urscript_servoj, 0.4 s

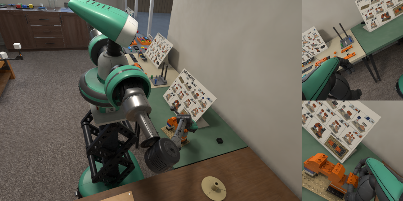R joints -3 76 -23 128 40 -42 46, 389 -240 107, 1 14 -99, 98 20 3, 16, tips 18 25 107, 17 67 107, 6 45 64, -10 42 58, -22 41 52. L joints 13 134 -97 121 55 41 36, 114 503 142, 3 -17 -98, -100 2 -3, 50, tips 15 -14 124, 24 -79 125, 7 -79 125, -10 -40 66, -21 -39 59. Torso joints 340. Base. Camera -194 -785 884, 40 69 -60, 90 -42 11
servoj([-0.0568, 1.3349, -0.3988, 2.2352, 0.6971, -0.7258, 0.8039]) # right
rq_move(213) # right
set_thumb([0.018, 0.025, 0.107]) # right
set_index([0.017, 0.067, 0.107]) # right
set_middle([0.006, 0.045, 0.064]) # right
set_ring([-0.010, 0.042, 0.058]) # right
set_little([-0.022, 0.041, 0.052]) # right
servoj([0.2212, 2.3420, -1.6979, 2.1138, 0.9665, 0.7135, 0.6302]) # left
rq_move(122) # left
set_thumb([0.015, -0.014, 0.124]) # left
set_index([0.024, -0.079, 0.125]) # left
set_middle([0.007, -0.079, 0.125]) # left
set_ring([-0.010, -0.040, 0.066]) # left
set_little([-0.021, -0.039, 0.059]) # left
set_torso([0.340])
set_base([0.000, 0.000, 0.0000])

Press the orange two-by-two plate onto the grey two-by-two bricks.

servoj([-0.0566, 1.3215, -0.4071, 2.2244, 0.6890, -0.7241, 0.7976]) # right
rq_move(253) # right
set_thumb([0.017, 0.026, 0.106]) # right
set_index([0.018, 0.061, 0.105]) # right
set_ring([-0.011, 0.042, 0.058]) # right
set_little([-0.021, 0.040, 0.053]) # right
servoj([0.2209, 2.3435, -1.6964, 2.1157, 0.9669, 0.7118, 0.6304]) # left
set_base([0.000, 0.000, -0.0002])
